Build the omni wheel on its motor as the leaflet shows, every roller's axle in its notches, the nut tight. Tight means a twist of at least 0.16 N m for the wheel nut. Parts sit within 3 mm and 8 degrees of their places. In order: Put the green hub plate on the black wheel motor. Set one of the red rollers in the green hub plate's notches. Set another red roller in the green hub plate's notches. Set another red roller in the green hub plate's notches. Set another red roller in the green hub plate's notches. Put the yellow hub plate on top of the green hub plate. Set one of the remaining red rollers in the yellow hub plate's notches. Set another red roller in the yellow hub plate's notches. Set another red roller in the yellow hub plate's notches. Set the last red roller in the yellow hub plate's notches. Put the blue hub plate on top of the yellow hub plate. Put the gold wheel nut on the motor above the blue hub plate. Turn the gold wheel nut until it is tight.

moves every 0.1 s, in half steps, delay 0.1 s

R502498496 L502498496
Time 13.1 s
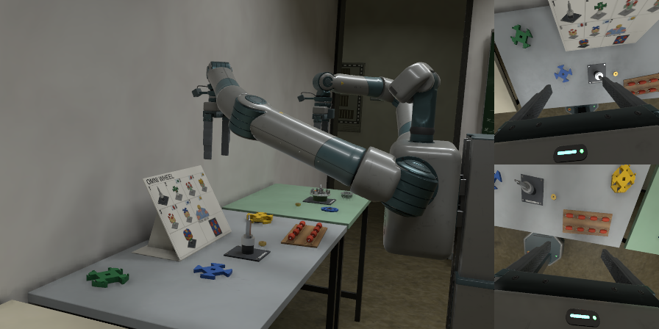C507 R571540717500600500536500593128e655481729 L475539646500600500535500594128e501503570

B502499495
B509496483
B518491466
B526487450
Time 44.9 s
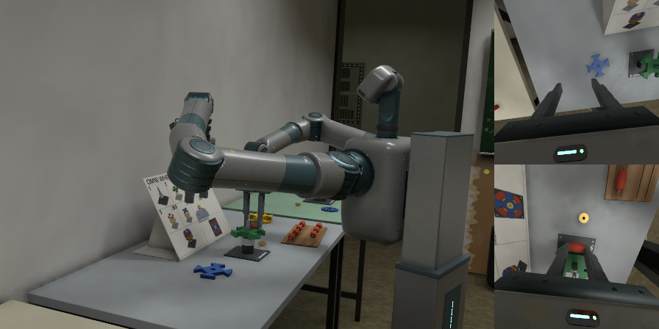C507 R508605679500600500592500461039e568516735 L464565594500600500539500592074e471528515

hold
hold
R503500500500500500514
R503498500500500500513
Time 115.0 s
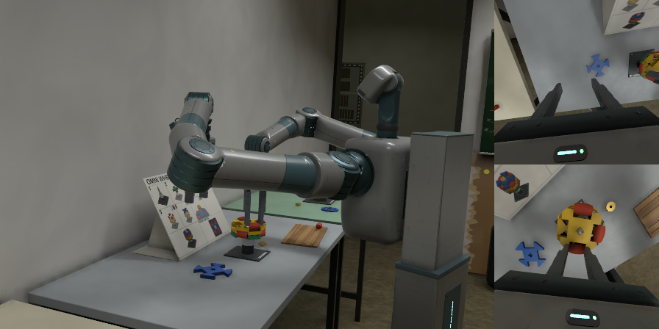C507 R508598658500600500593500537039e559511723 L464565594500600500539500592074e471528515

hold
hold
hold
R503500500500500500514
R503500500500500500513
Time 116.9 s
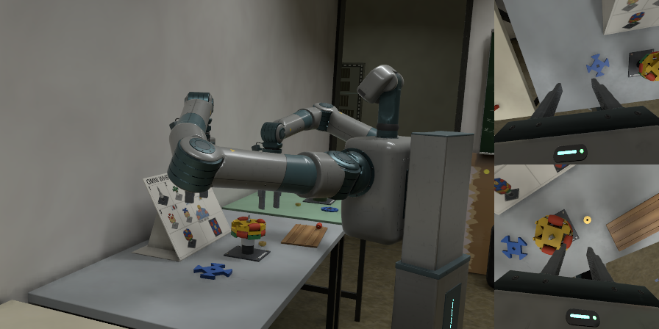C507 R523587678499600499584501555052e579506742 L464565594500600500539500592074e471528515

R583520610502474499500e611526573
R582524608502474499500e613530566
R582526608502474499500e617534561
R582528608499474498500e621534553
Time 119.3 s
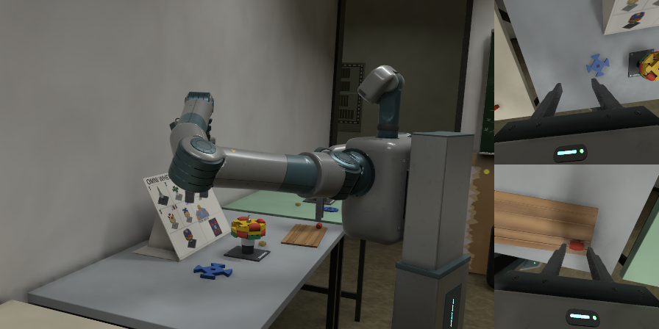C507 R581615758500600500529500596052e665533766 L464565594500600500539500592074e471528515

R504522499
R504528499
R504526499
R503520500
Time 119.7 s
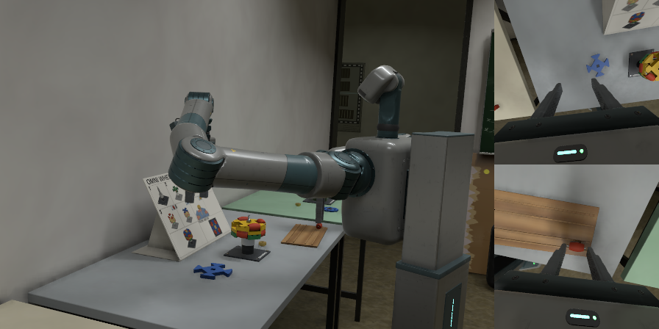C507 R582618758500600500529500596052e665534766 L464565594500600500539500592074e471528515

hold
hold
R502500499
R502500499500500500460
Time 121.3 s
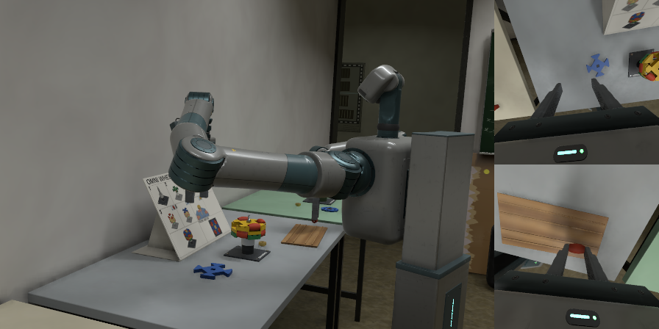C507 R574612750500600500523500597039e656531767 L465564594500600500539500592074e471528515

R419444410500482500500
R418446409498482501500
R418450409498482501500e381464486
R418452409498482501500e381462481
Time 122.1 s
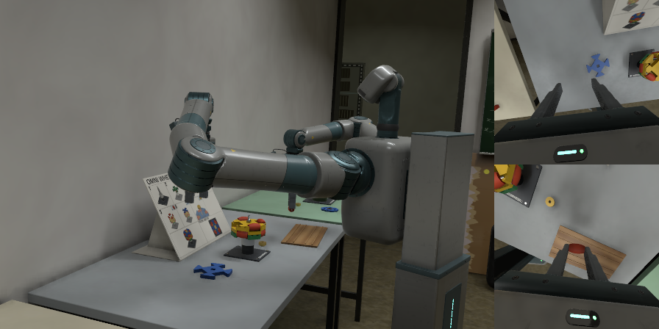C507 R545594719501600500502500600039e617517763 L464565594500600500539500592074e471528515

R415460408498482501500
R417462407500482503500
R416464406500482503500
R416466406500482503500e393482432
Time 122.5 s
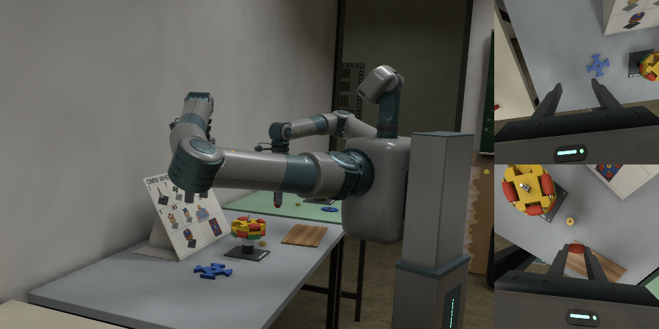C507 R528587701501600500489500599039e592511752 L464565594500600500539500592074e471528515

R414470404500482500500e395480425
R413476405500482500500
R413482405498480501500
R413490405500482503500
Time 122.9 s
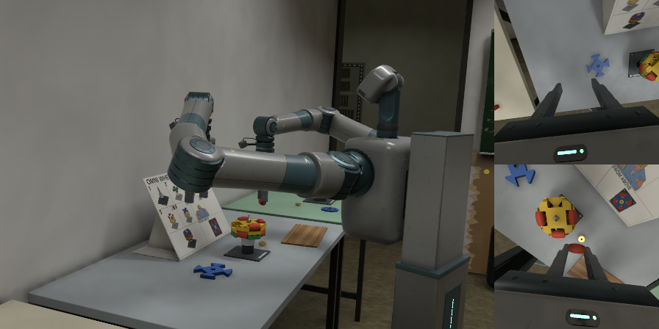C507 R515582687501600500479500598039e578509742 L464565594500600500539500592074e471528515

R416504410500482503500
R424518417500484503500
R440534432500484503500e436526433
R456544450500488503500
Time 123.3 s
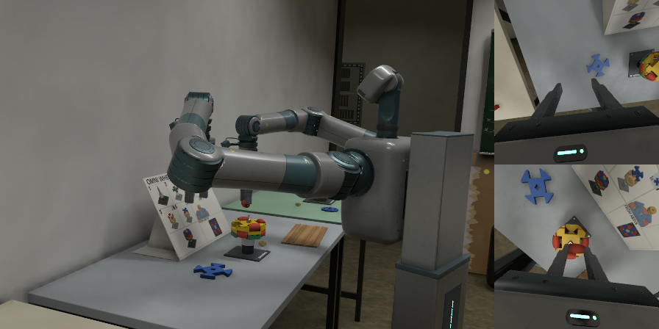C507 R499582671501600500469500595039e562511727 L464565594500600500539500592074e471528515

R474546472500492503500
R488542487500494503500
R499530496
R503520498
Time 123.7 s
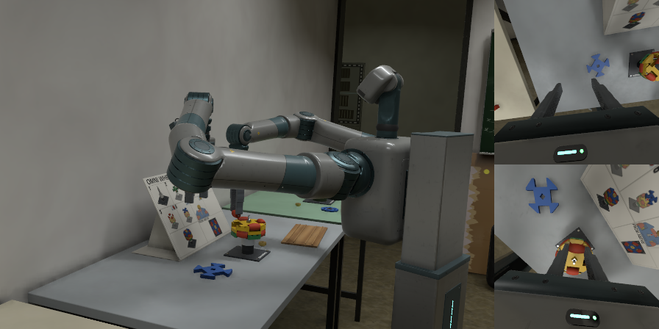C507 R493590664500600500463500593039e556515721 L464565594500600500539500592074e471528515

R503510500
R503504500
hold
hold
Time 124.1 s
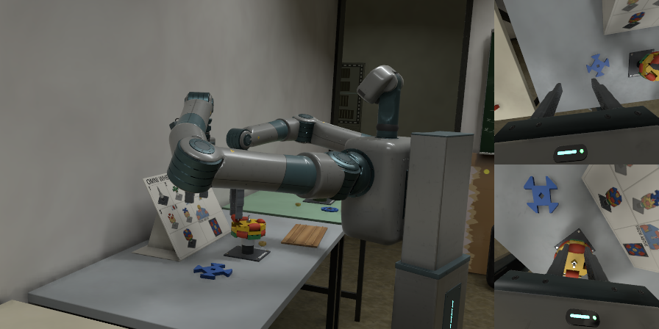C507 R493593664500600500462500593039e556517721 L464565594500600500539500592074e471528515

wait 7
R504498502
R506502501
R506506501
R504510499
R503512500
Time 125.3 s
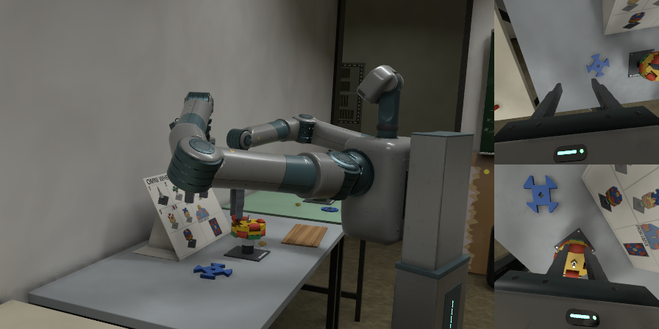C507 R493594664500600500462500593039e556517721 L464565594500600500539500592074e471528515

R503516500
R503516500
R503514500
R503508500
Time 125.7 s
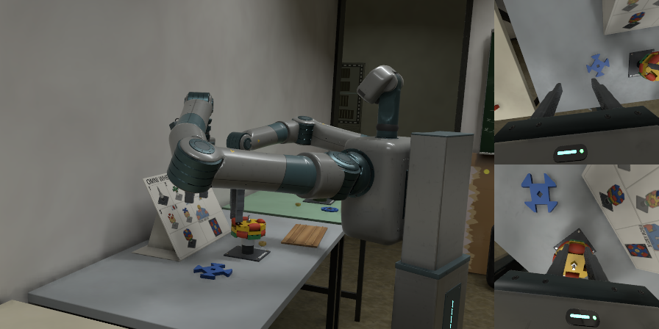C507 R493597664500600500462500593039e556519721 L464565594500600500539500592074e471528515

R503506500
hold
hold
hold
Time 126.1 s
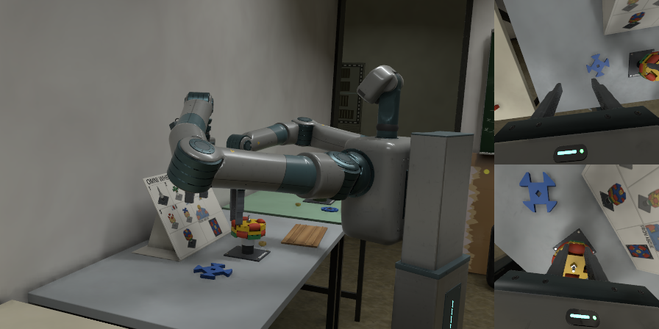C507 R493598664500600500462500593039e556520722 L464565594500600500539500592074e471528515

R503498500500500500514
R503498500500500500513
hold
hold
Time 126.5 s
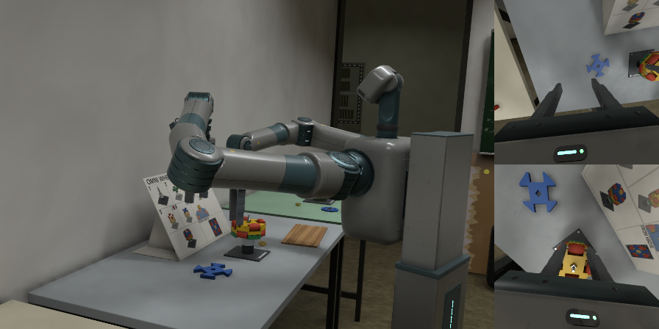C507 R493598664500600500462500593052e555520722 L464565594500600500539500592074e471528515

R504496499
R504490499 L506504505
R506478501 L508514511500498500500
R513462508500502500500 L514536522500496500500
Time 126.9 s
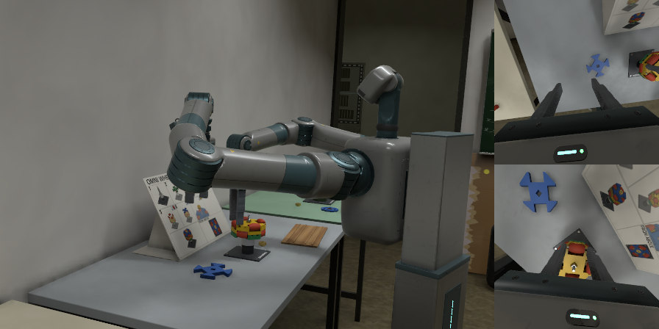C507 R493598664500600500462500593052e556520722 L464565594500600500539500592074e471528515

R526450518500504500500 L518556531500494500540
R550442535500508500500 L525578544500494500540
R571444549500510500500e558458555 L528594551500492500540e481508529
R588448562500512500500e571460567 L529606556500492500515
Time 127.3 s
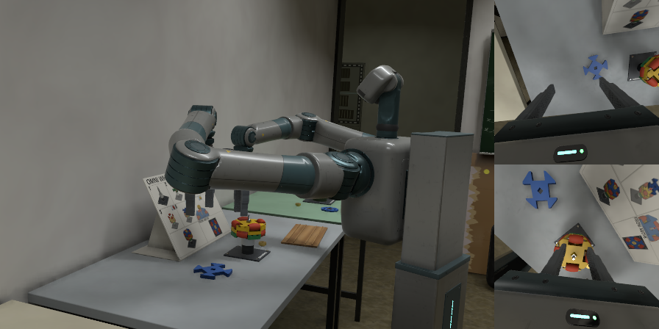C507 R498590668500600500465500594052e559516725 L467576600500600500536500593122e469529517

R598454569500512500500e583464573 L530610557501490502500
R605460572499512498500e590472575 L530614555501490502500
R607466575499512498500 L529616553503490500500
R609468577500514497500 L528614551503490500500
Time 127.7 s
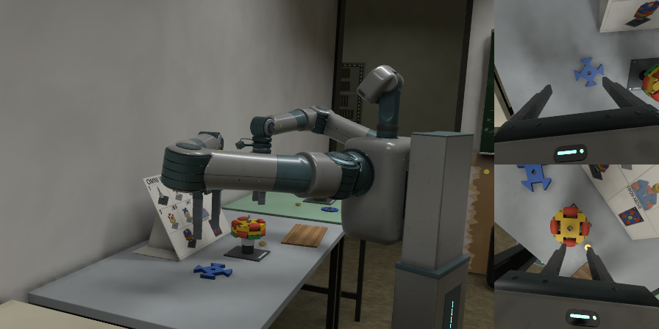C507 R515582680499600500472500596052e573509737 L472595610500600499531501595127e465531524

R609472577500514497500 L524608547503492500500
R609474577500514497500e611490563 L521596539501492502500
R609474577499512498500e617492558 L517580530
R608474577500512500500e622492552 L513556521502496499500
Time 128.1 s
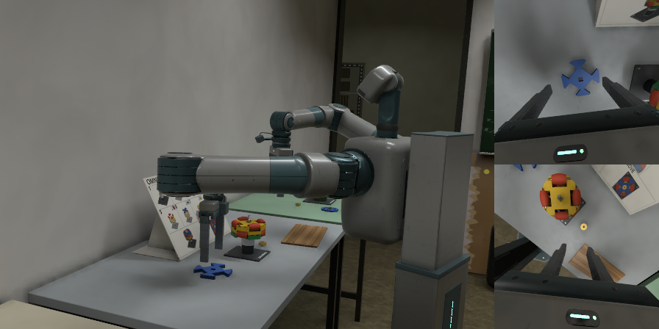C507 R533577693499600500480500598052e592506750 L476614617500600500526500597127e460537534

R610476575500512497500e624498548 L508534511
R610478575502512499500e628502542 L504514505502498499500
R610478575500512497500e630508536 L503504500
R609480577499512498500e636512529
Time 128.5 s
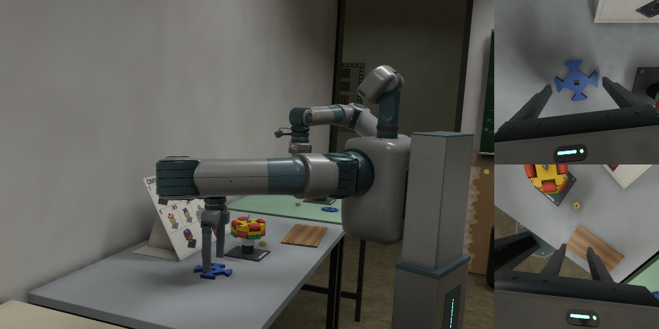C507 R553573707499600500488500599052e620505760 L477620619501600500524499597127e459540537

R609480577500514497500e637516524
R609480577500514497500e636520516
R609480577502514499500e638524508
R605482575500512500500e634528500
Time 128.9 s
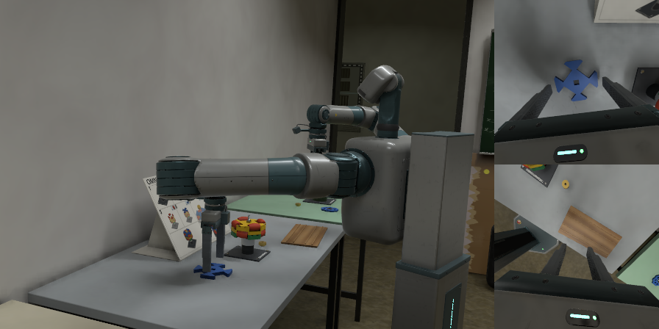C507 R569570719500600500495500600052e639507763 L477620619501600501524499597127e459540537

R599484571502512499500e625528495
R587486560500510497500
R571488549500508497500
R549492533
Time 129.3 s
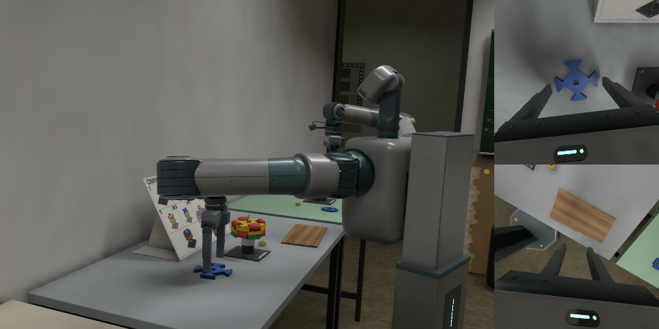C507 R586567731499600500501500600052e662512763 L477620619501600501524499597127e459540537

R533494521502504499500
hold
hold
hold
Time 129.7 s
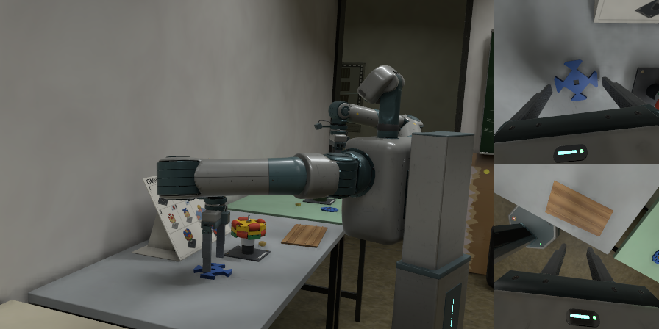C507 R591567735500600500504500600052e670515761 L477620619501600500524499597127e459540537

hold
hold
hold
L500500497
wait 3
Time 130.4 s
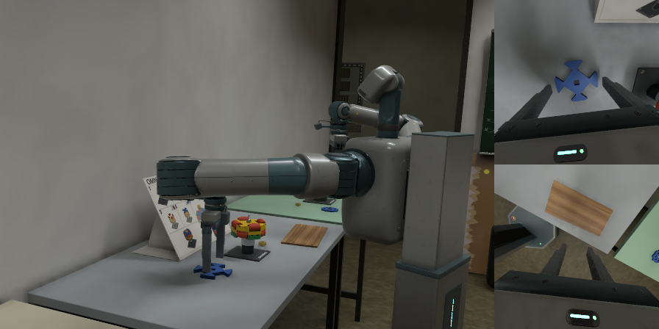C507 R591567735500600500504500600052e670515762 L477621619501600500524499597127e459540537

L502504499
L502512499
L502522499
L500528497
L500526497
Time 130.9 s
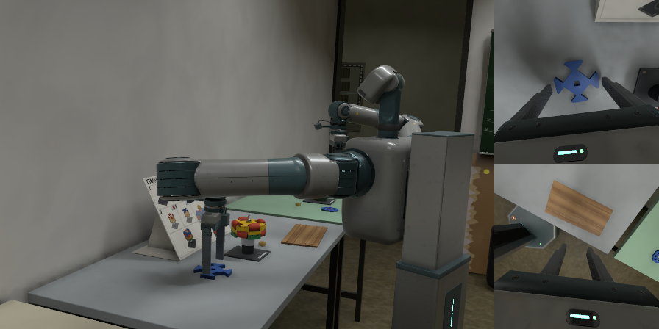C507 R591567735500600500504500600052e670515762 L477623619501600500524499597127e459541537

L502520499
hold
hold
hold
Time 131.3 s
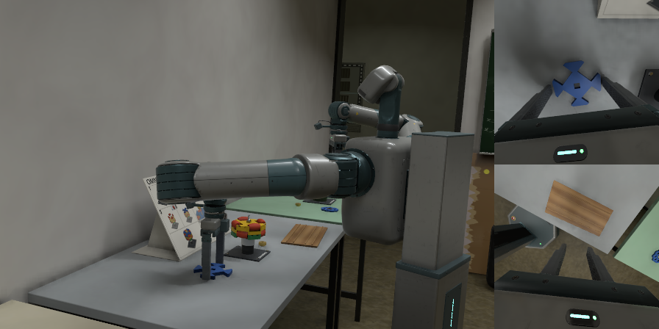C507 R591567735500600500504500600052e670515762 L477627619501600500524500597127e459542537

L500498500501500502460
L500498500501500502460
L500498497500500500460
L502498499500500500490
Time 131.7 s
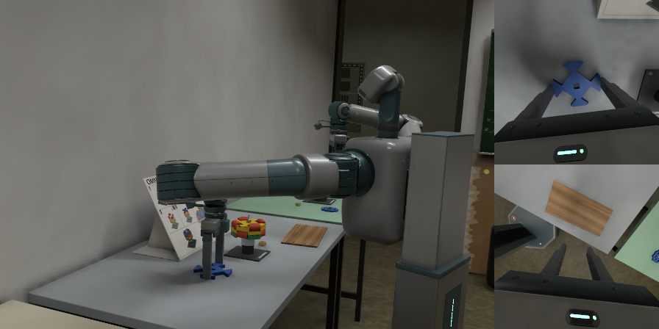C507 R591567735500600500504500600052e670515762 L476627619500600501524499597114e459542537

L502498499500500500490
L502490499500500500490
L502476499
L502452503
Re498502501 L507430510500502500500e496468511
L514410522498506501500e490458527
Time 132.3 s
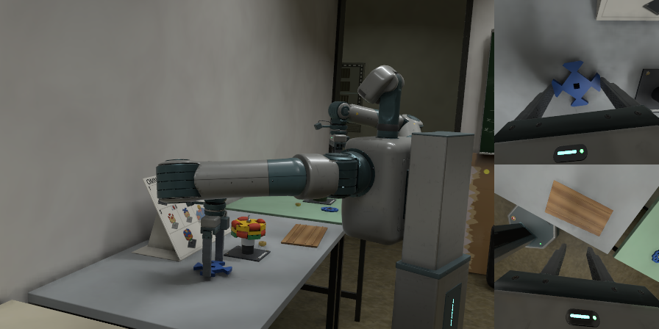C507 R591567735500600500504500600052e670515762 L476623619500600501524499597114e459541537

L522396533498508501500e487448539
L530392550498508501500
L539396563500508500500
R502498499 L546404580500508500500
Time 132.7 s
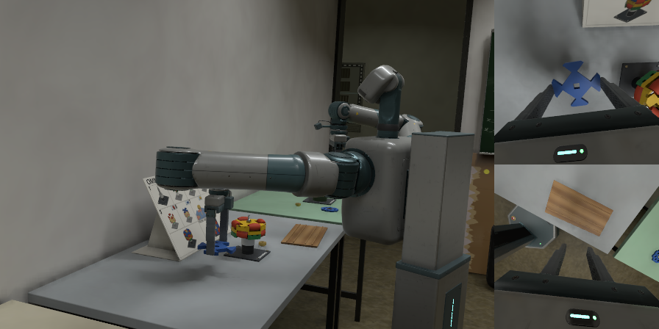C507 R591567735500600500504500600052e670515762 L479607624500600500528500596114e457533543

L552416588500508500500
L557430597500508500500
L560440602502508499500e497450634
L563454605502506499500e504454636
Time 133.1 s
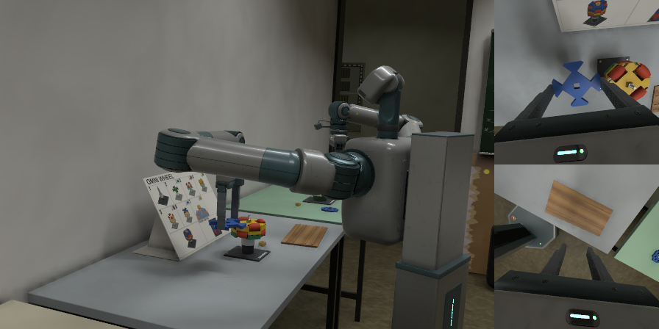C507 R591567735500600500504500600052e670515762 L488592639499600500532500595114e454524561

L564464607502506499500e510462634
L560482602502506499500e514480631
L553496592502508499500e517492617
L541512569e513500585
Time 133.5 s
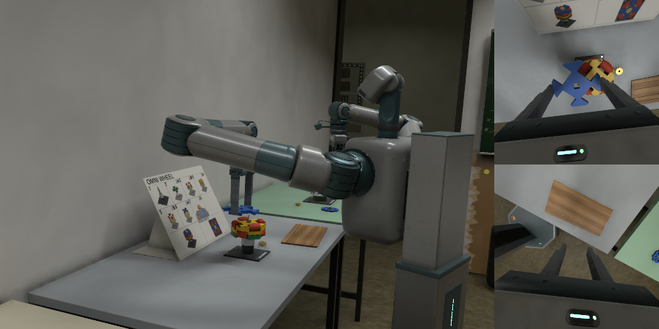C507 R591567735500600500504500600052e670515762 L498585658500600500536500593114e455517585

L529520546e509512560
L514522522e505516534
L506516508e501514514
L500510500
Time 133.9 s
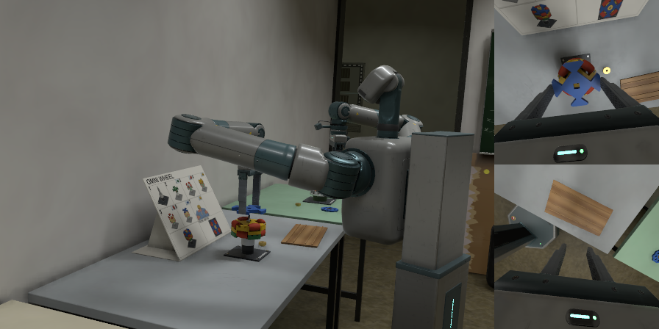C507 R591567735500600500504500600052e670515762 L504588668500600500538500592114e457518597

hold
L500500497500502500500
hold
hold
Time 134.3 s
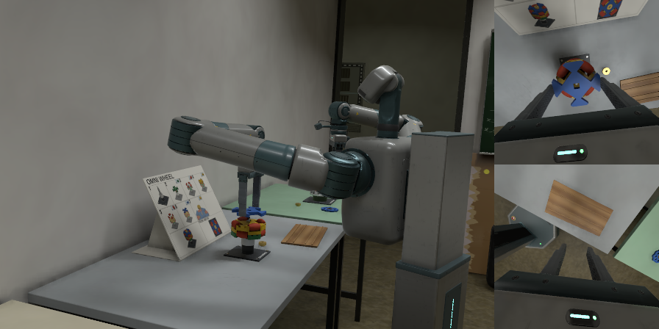C507 R591567735500600500504500600052e670515762 L504590669500600500538500592114e457519598

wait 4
L499498496
hold
hold
hold
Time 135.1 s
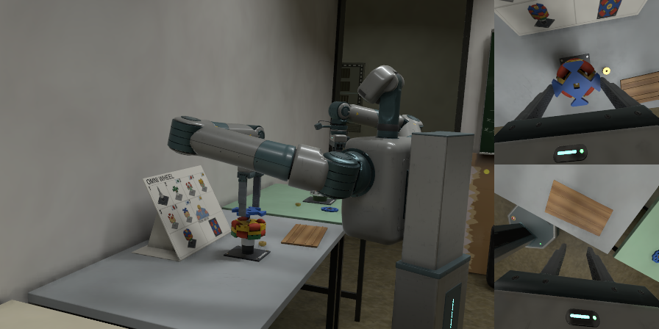C507 R591567735500600500504500600052e670515762 L504590668500600500539500592114e457519597

hold
L500502497
L501508494
L501518494
L501524494
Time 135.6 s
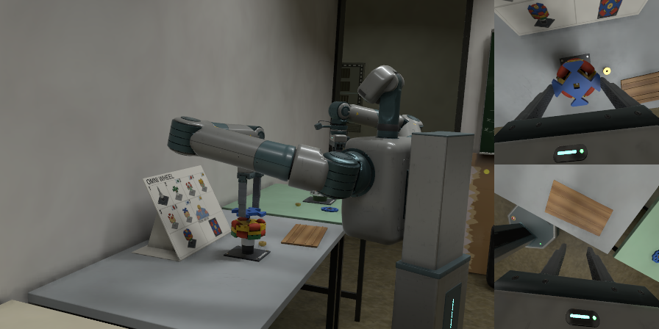C507 R591567735500600500504500600052e670515762 L504591668500600500539500592114e457519597

L500526497
L500524497
L500522497
L500518497
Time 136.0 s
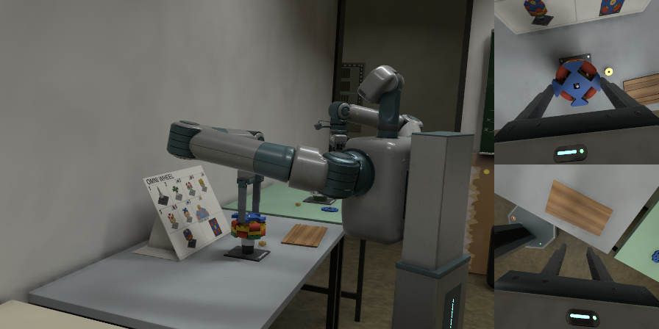C507 R591567735500600500504500600052e670515762 L504595668500600500539500592114e456522598

L500514497
L499512496
hold
hold
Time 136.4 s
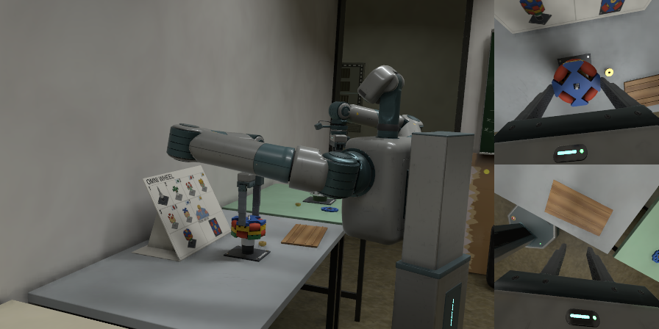C507 R591567735500600500504500600052e670515762 L504598668500600501539499592114e456524598

hold
L500498497500500500500
hold
hold
hold
L500498497
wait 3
L500498497500500500514
hold
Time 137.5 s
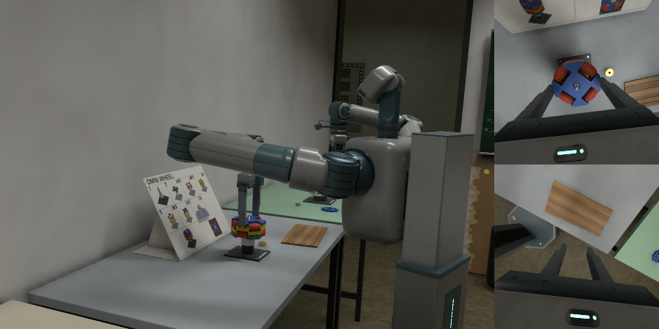C507 R591567735500600500504500600052e670515762 L504598668501600501539499592114e456524598

hold
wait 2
L500494497
L499484496
L502468499500494500500
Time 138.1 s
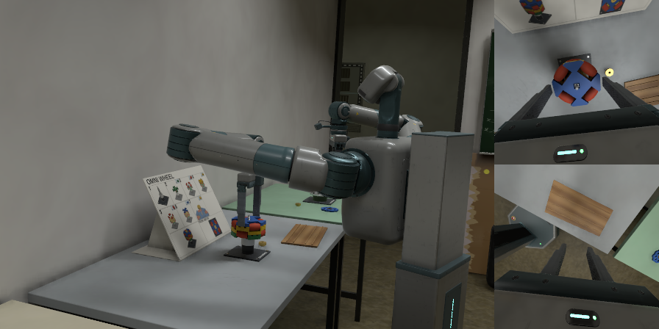C507 R591567735500600500504500600052e670515762 L504597668501600500539499592128e456524598

L505454504500488500500
L509442516500478500500
L516434528498468501460
L522432541498460501460
